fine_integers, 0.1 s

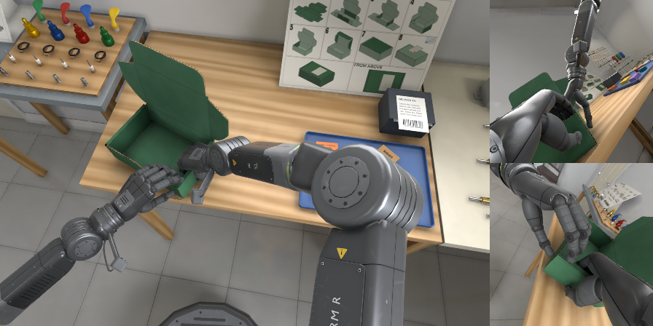R 534 -3 820, 1 2 -100, 46 89 2, 6, tips 15 41 123, 21 62 125, 4 62 124, -12 64 121, -28 61 109. L 487 44 861, 55 -57 -62, -43 44 -79, 37, tips 14 -22 125, 21 -75 126, 4 -72 125, -12 -73 121, -28 -75 109. Base. Camera 213 -151 1528, 46 3 -89, 4 -100 -1
53386,-270,81966,7505,30436,352,634,1530,4061,12302,2107,6197,12515,415,6195,12407,-1208,6379,12094,-2806,6132,10900,48706,4449,86102,-9663,23746,-11582,3679,1442,-2180,12452,2090,-7489,12561,410,-7229,12542,-1247,-7303,12140,-2789,-7546,10921,0,0,0

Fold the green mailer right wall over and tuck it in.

53393,-309,81918,7513,30455,347,511,1529,4060,12306,2108,6201,12523,414,6200,12412,-1206,6398,12100,-2804,6162,10896,48669,4451,84695,-9749,24041,-11196,2152,1451,-2167,12452,2010,-5447,12112,409,-7284,12552,-1249,-7263,12135,-2791,-7530,10921,5,-2,-1
